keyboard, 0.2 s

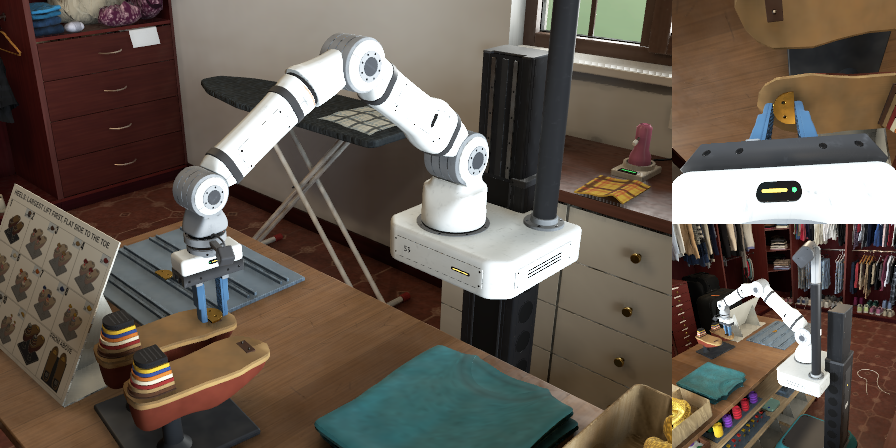R -226 659 1123, 0 100 1, -81 0 -58, 28. Base. Camera 806, -1 41 91, 100 2 0

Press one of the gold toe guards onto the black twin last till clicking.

> z15
